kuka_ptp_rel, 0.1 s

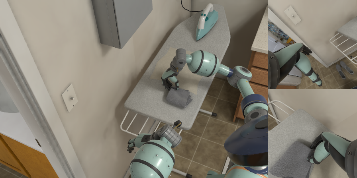R joints 54 65 -33 101 71 -99 24, 505 -422 923, -34 0 -94, 94 -1 -34, 30, tips 15 24 124, 21 70 126, 4 68 126, -12 70 122. L joints 122 32 -90 126 -95 90 -85, 427 52 1061, 0 0 -100, -100 0 0, 96, tips 15 12 123, 21 -106 124, 4 -106 125, -13 -107 122. Torso joints 303. Camera 117 577 2097, 36 -57 -74, -89 -45 -8

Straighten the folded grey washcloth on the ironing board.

R: PTP_REL {A1 -0.71, A2 0.47, A3 0.31, A4 0.62, A5 -0.06, A6 0.97, A7 0.19}
R: GRIP(29.2)
